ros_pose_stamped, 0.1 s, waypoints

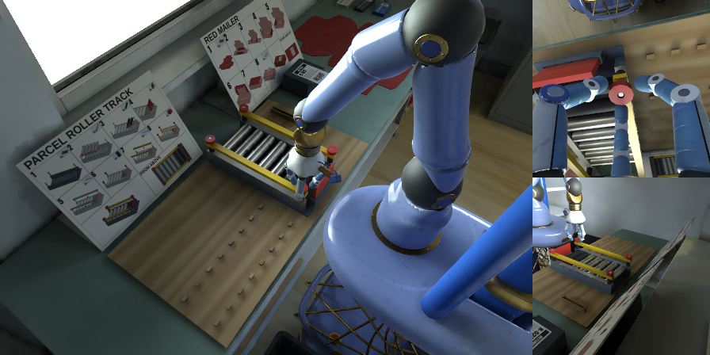R 324 26 123, -1 0 -100, 65 76 -1, 37, tips 0 -26 146, 23 13 146, -23 14 146. Base. Camera 78 549 900, 35 -50 -79, -82 -57 0
pose: {position: {x: 0.3245, y: 0.0261, z: 0.1228}, orientation: {x: -0.347, y: -0.938, z: 0.002, w: 0.002}}
gripper: {position: 0.0371}
thumb: {thumb_x: 0.0000, thumb_y: -0.0264, thumb_z: 0.1464}
index: {index_x: 0.0234, index_y: 0.0129, index_z: 0.1463}
middle: {middle_x: -0.0229, middle_y: 0.0135, middle_z: 0.1464}
base: {forward: 0.0000, left: 0.0000, turn_left: 0.000}

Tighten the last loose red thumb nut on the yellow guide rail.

pose: {position: {x: 0.3254, y: 0.0260, z: 0.1234}, orientation: {x: -0.097, y: -0.995, z: 0.001, w: 0.004}}
gripper: {position: 0.0370}
thumb: {thumb_x: 0.0000, thumb_y: -0.0261, thumb_z: 0.1461}
index: {index_x: 0.0230, index_y: 0.0126, index_z: 0.1465}
middle: {middle_x: -0.0227, middle_y: 0.0134, middle_z: 0.1463}
base: {forward: 0.0004, left: 0.0001, turn_left: 0.000}
